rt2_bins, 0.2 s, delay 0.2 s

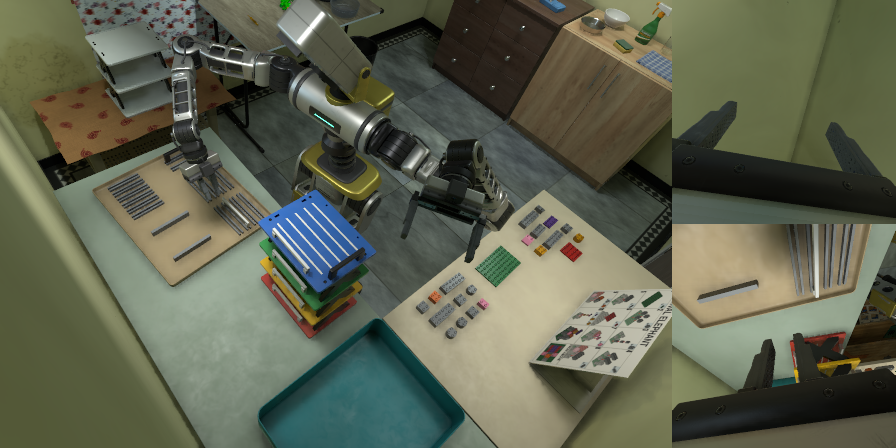R 399 -182 205, 4 42 -91, -100 10 0, 24. L 393 490 652, 93 34 -17, -34 94 0, 110. Base. Camera 875 558 1268, -51 -30 -81, -64 76 12

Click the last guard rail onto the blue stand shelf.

0 107 115 103 128 128 128 200 128 128 128 128 128 128 0 128 128 128
